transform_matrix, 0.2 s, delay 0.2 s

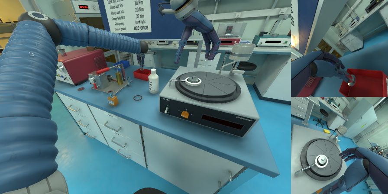R 597 100 302, 0 0 -100, 64 -77 0, 116, tips 12 -19 141, 23 117 141, 6 117 143, -11 112 137. L 932 533 129, 28 23 -93, -71 -60 -36, 29, tips 15 -22 146, 23 -64 142, 5 -69 143, -11 -61 138. Camera 145 48 434, 69 42 -59, 47 -88 -7
right matrix: 0.767 0.641 -0.002 0.597 0.641 -0.767 0.002 0.100 0.000 -0.003 -1.000 0.302; gripper: 0.116; thumb: 0.012 -0.019 0.141; index: 0.023 0.117 0.141; middle: 0.006 0.117 0.143; ring: -0.011 0.112 0.137
left matrix: 0.642 -0.714 0.280 0.932 -0.767 -0.601 0.227 0.533 0.006 -0.360 -0.933 0.129; gripper: 0.029; thumb: 0.015 -0.022 0.146; index: 0.023 -0.064 0.142; middle: 0.005 -0.069 0.143; ring: -0.011 -0.061 0.138

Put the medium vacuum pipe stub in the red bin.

right matrix: 0.767 0.641 -0.002 0.597 0.641 -0.767 0.002 0.100 0.000 -0.002 -1.000 0.302; ring: -0.011 0.111 0.137
left matrix: 0.643 -0.713 0.279 0.933 -0.766 -0.601 0.228 0.548 0.005 -0.360 -0.933 0.085; gripper: 0.014; thumb: 0.019 -0.062 0.140; index: 0.020 -0.042 0.133; middle: 0.006 -0.050 0.135; ring: -0.010 -0.061 0.138
